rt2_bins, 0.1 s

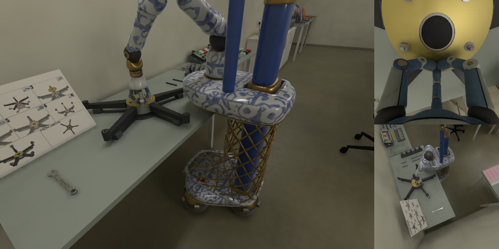R 347 292 852, 1 0 -100, -91 -41 -1, 6, tips 0 -10 132, 9 6 132, -10 6 132. Base. Camera -352 842 1296, 50 -66 -56, -81 -58 -3

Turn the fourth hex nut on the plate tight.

0 129 128 128 128 128 131 255 128 122 131 135 133 133 121 132 133 128 128 128
